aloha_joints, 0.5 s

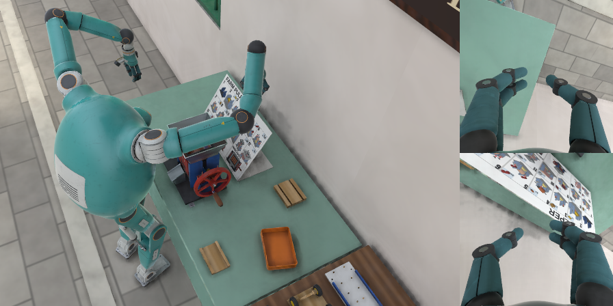R joints 96 61 -51 72 88 -108 -70, 570 -286 347, 12 3 -99, -22 97 0, 42, tips 0 -30 146, 12 29 147, -12 29 147. L joints 125 87 -125 115 -75 63 121, 407 338 173, 0 0 -100, 17 99 0, 30, tips 0 24 145, 12 -22 146, -12 -23 146. Torso joints 471. Base. Camera -582 -1034 1581, 51 38 -77, 63 -77 4
[2.173, 1.513, -2.182, 2.005, -1.302, 1.108, 2.117, 0.24, 0.000, 0.024, 0.145, 0.012, -0.022, 0.146, -0.012, -0.023, 0.146, 1.680, 1.064, -0.890, 1.260, 1.537, -1.879, -1.222, 0.33, 0.000, -0.030, 0.146, 0.012, 0.029, 0.147, -0.012, 0.029, 0.147, 0.471, 0.000, 0.000, 0.000]

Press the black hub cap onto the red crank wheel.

[2.172, 1.512, -2.182, 2.002, -1.301, 1.107, 2.115, 0.24, 0.000, 0.024, 0.145, 0.012, -0.022, 0.146, -0.012, -0.023, 0.146, 1.680, 1.063, -0.890, 1.260, 1.536, -1.878, -1.221, 0.33, 0.000, -0.030, 0.146, 0.012, 0.029, 0.147, -0.012, 0.029, 0.146, 0.471, 0.022, 0.008, 0.049]
